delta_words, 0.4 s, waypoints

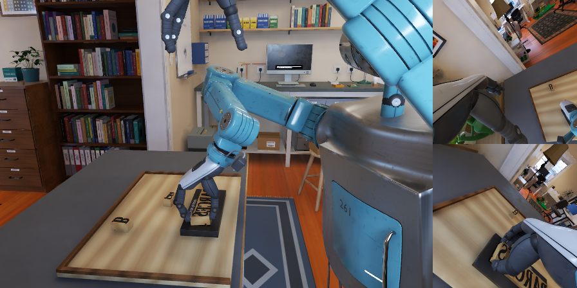R -42 370 651, 9 100 -1, -99 9 11, 40, tips 15 20 124, 21 75 125, 4 75 125. L -15 -3 536, 0 100 0, 96 0 28, 96, tips 15 12 123, 21 -106 124, 4 -106 125. Base. Camera 1280, 0 29 96, 100 1 0

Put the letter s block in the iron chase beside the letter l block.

R right 1 down 6 near 2 tipaway 1 tipleft 5 close 15t501517496i500488497m500493498 L right 0 B500500500
